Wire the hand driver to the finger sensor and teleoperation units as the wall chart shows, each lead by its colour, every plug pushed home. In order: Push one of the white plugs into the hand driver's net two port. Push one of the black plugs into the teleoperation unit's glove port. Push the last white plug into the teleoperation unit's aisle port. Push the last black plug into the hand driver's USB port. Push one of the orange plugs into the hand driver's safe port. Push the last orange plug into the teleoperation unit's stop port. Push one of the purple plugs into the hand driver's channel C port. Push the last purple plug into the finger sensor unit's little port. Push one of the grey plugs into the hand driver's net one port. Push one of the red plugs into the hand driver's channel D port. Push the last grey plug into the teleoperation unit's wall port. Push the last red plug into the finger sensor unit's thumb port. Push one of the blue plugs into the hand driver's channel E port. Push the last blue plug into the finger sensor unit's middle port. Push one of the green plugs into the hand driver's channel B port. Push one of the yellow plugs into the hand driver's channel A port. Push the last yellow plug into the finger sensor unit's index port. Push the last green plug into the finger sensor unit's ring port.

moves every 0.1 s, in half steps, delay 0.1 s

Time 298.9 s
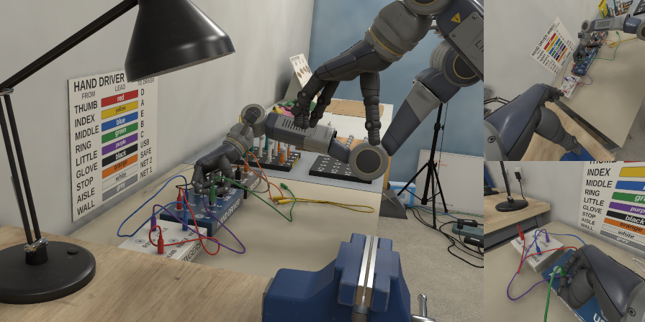C516 R488606540508580441401500486001t517535607i518557609m507545563r490543555l478542551e581580552 L541541446495600498569502428096t515512623i521394624m504394625r487393622l472396602e604539387

R482502507t501506497i501494497
R498504502
R508508498
R512508497
R510504499
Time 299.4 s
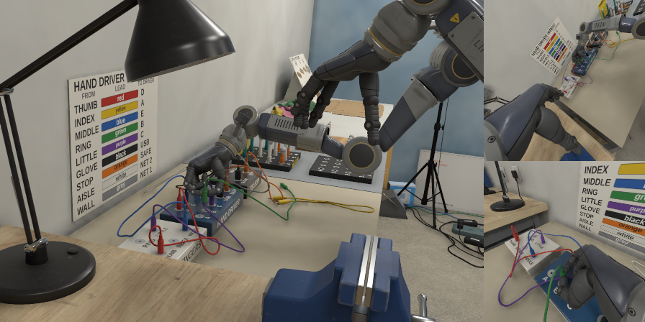C516 R487608540508580441401500486001t517535607i518557609m507545563r490543555l478542551e581580553 L541541446495600498569502428096t515512623i521394624m504394625r487393622l472396602e604540387

R506500498
hold
hold
hold
L497510516500506506500t500492501i500508501m500508500r500508500l500506503
L490526536497514512500t500489501i500512501m500512500r500512500l500509505
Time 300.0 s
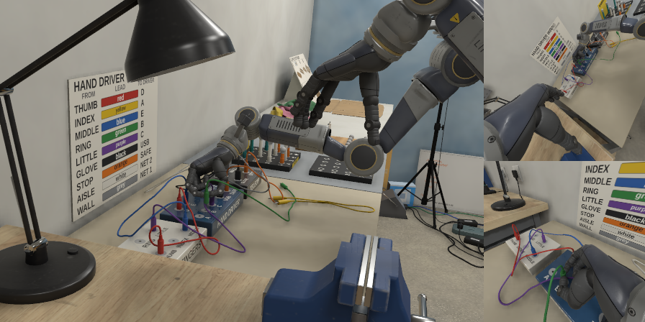C516 R487608540508580441401500486001t517535607i518557609m507545563r490543555l478542551e581580552 L541541446495600498569502428096t515512623i521394624m504394625r487393622l472396602e604539387

L481548561495526520500t500488501i500513501m500512500r500512500
L472568583492534528500t500488500i500511500m500512500r500512500l501506503
L467576594492538534500t500488500i500511500m500512500r500512500l501509503e486556537
L465578598492540536500t500488500i500511500m500512500r500512500l501510502e488552539
L467580598492542536500t500488500i500511500m500512500r500512500l500511501e488552543
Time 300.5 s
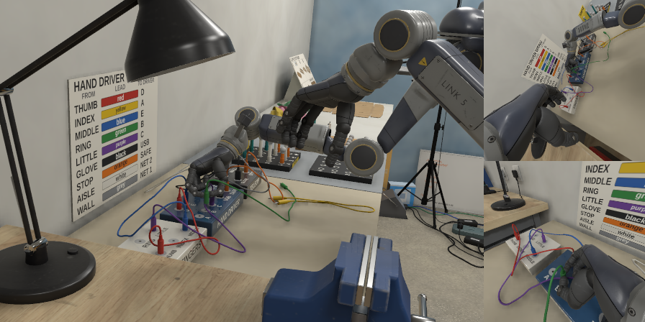C516 R487608540508580441401500486001t517535607i518557609m507545563r490543555l478542551e581580552 L532558466471596497544511411063t515493624i521415626m504414625r488414622l473410609e599554396

L467580596492542534500t500496500i500501500m500501500r500505500l500507500e488550545
L465582594494542534500t501485498i500507499m500503499r500505500l500506500e487544547
L463582596494542536500t500498500i500504500m500504500r500503500l500505500
L463582594492542536500t500498500i500504500m500505500l500503500
L463582594492542536500t500499500i500502500m500501500
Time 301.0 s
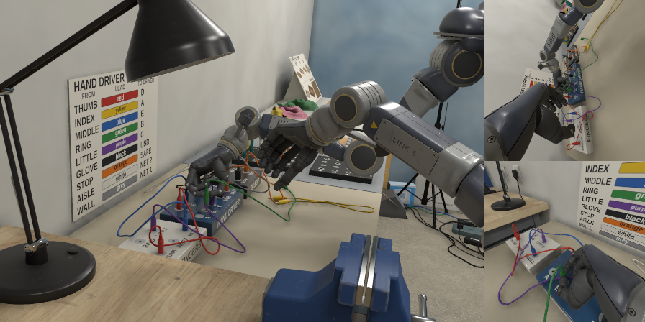C516 R487608540508580441401500486001t517535607i518557609m507545563r490543555l478542551e581580552 L520580494443581508501511401041t516479624i521425625m504423625r488424622l473422609e595565410

L461586590494542536500t500501500i501500500m500501500
L459590584494538534500i500499500
L458596570497526524500i500499500
L457598556499514512500
L460590536e482510569
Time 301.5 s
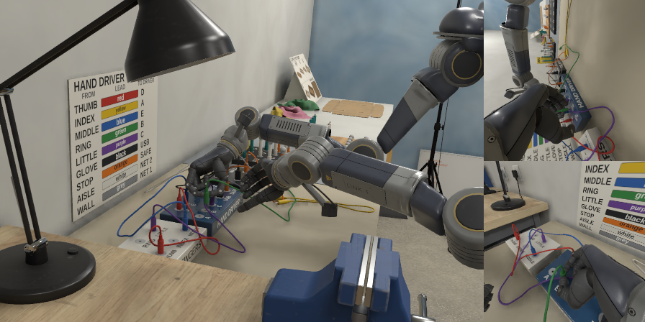C516 R487608540508580441401500486001t517535607i518557609m507545563r490543555l478542551e581580552 L509602515428566524469501405042t515481624i521425625m504425625r488424622l473422609e590569424

L469576520500500502500
L477552509
L488530505
L496512502
hold
